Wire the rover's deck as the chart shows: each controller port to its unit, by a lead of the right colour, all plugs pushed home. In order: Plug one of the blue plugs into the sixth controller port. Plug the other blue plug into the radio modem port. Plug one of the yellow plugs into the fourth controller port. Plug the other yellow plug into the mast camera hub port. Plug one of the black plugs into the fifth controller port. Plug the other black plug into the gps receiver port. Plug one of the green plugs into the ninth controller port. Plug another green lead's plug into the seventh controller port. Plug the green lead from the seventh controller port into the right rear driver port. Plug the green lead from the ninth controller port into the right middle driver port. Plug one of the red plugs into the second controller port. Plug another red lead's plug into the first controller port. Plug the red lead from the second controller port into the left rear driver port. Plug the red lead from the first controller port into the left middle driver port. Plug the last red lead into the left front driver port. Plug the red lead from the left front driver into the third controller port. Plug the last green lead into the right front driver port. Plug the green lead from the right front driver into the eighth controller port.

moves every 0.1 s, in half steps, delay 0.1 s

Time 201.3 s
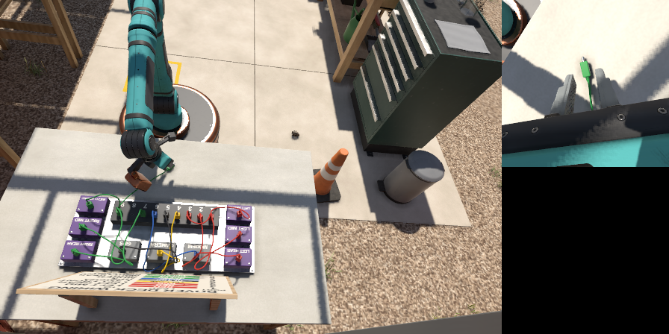C558 R457747402524592532578501438030

R501498502502500499500
hold
hold
hold
hold
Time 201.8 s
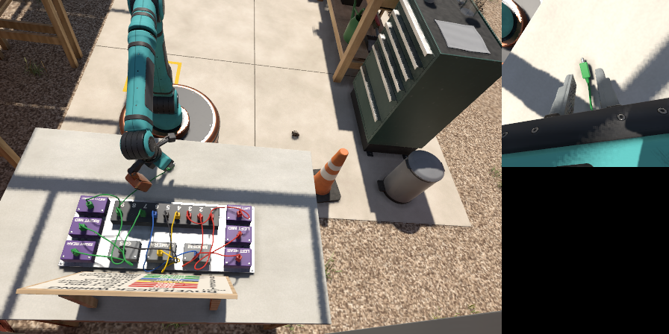C558 R458747402525591532578501438030

hold
R497498503
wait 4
R504522507499496498500
R507546515499492498500
R510564515499490498500
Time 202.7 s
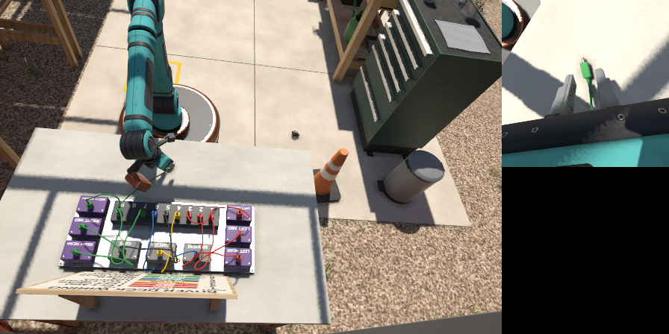C558 R457748403525591532579501438030

R507564512500492500500
R505544506
hold
hold
R498498501498500501470
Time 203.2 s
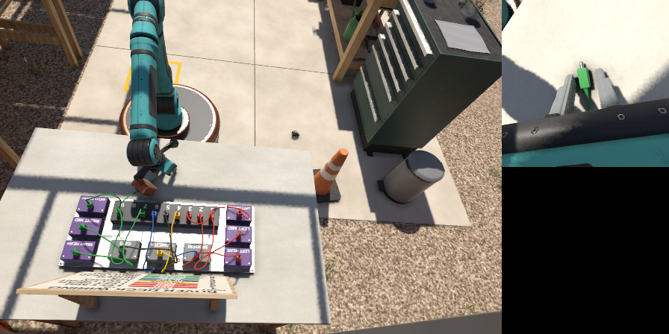C558 R459759405524591534581500442030

R498498501
hold
hold
hold
hold
